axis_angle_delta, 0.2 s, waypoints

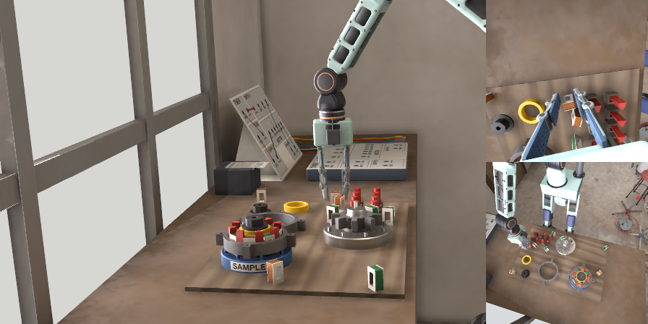R 503 -83 49, -1 0 -100, -99 -15 1, 34. Base. Camera 272 1652 495, 26 -95 -20, -97 -25 -6

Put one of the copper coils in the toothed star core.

position: 0.0 0.0 -0.7; rotation: -0.13 -0.93 0.35 0.2
base: 0.0 0.0 0.0
